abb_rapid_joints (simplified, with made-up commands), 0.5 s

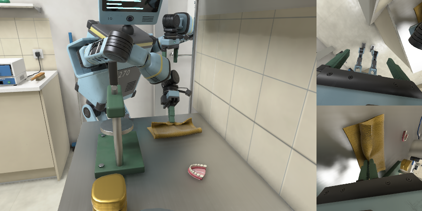R joints 133 23 -127 108 -111 89 40, 532 -222 33, 38 -54 -75, 58 -49 65, 4. L joints 137 23 -80 114 -65 98 -86, 359 50 237, 0 0 -100, 0 -100 0, 110. Torso joints 418. Camera 947 -975 436, -51 78 -36, 84 55 1
T_ROB_R: MoveAbsJ [133.2,22.7,-126.6,107.9,-110.9,88.7,40.3], v10, fine, tool0;
T_ROB_R: g_MoveTo 3.8;
T_ROB_L: MoveAbsJ [136.7,22.9,-80.3,113.8,-64.7,97.8,-85.7], v10, fine, tool0;
T_ROB_L: g_MoveTo 110.0;
Set_torso [417.8];

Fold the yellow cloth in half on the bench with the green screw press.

T_ROB_R: MoveAbsJ [134.1,25.0,-127.4,110.3,-113.4,87.5,38.5], v30, fine, tool0;
T_ROB_R: g_MoveTo 0.0;
T_ROB_L: MoveAbsJ [136.6,22.9,-80.3,113.7,-64.7,97.8,-85.8], v10, fine, tool0;
